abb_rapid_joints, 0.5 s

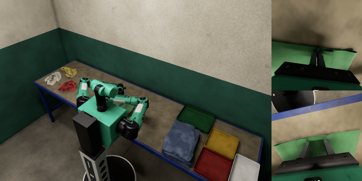R joints 78 -16 -101 88 79 -82 106, 364 238 33, 0 0 -100, 1 100 0, 48. L joints 77 48 -95 100 83 -71 -129, 579 233 17, 0 -13 -99, -1 -99 13, 4. Torso joints 617. Base. Camera -639 -777 1470, 64 44 -63, 56 -83 0
T_ROB_R: MoveAbsJ [78.4,-16.0,-100.8,87.8,78.7,-82.2,106.5], vmax, fine, tool0;
T_ROB_R: g_MoveTo 48.1;
T_ROB_L: MoveAbsJ [76.9,48.2,-94.8,99.6,83.2,-71.0,-128.7], vmax, fine, tool0;
T_ROB_L: g_MoveTo 4.4;
Set_torso [616.9];
Set_base [0.0,0.0,0.0];

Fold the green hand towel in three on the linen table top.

T_ROB_R: MoveAbsJ [78.4,-16.1,-100.7,87.6,78.8,-82.4,106.3], vmax, fine, tool0;
T_ROB_L: MoveAbsJ [76.6,48.1,-94.9,99.4,83.2,-70.8,-128.8], vmax, fine, tool0;
T_ROB_L: g_MoveTo 0.0;
Set_base [0.1,-0.2,0.0];
